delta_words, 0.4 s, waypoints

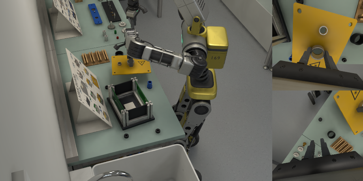R -21 1263 1811, 0 100 0, -38 0 -93, 20. L -37 1364 1571, 0 100 0, -7 0 100, 43. Base. Camera 1475, 0 72 70, 100 0 0

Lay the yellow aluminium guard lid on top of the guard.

R right 0 L up 88 near 31 cw 17 close 10
